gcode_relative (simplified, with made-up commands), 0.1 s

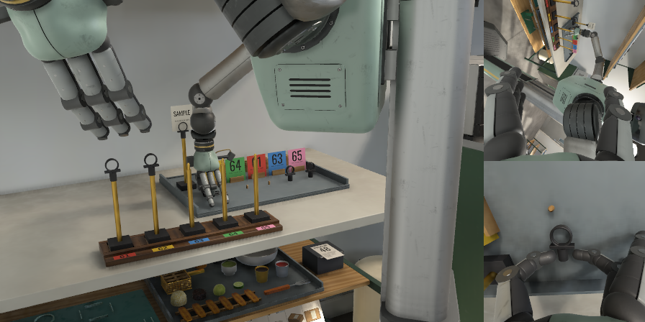R 498 -524 13, 0 0 -100, -70 72 0, 23, tips 0 -22 129, 23 102 129, 0 20 131, -23 99 132. L 207 366 495, 11 -87 -47, 24 -44 87, 126, tips 0 76 145, 23 -74 147, 0 -74 147, -23 -74 147. Base. Camera -89 827 527, 32 -91 -27, -95 -32 -3

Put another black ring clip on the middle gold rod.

T1 G91 G1 X-0.1 Y0.0 Z-1.0 A0.0 B0.0 C0.0 S23.0
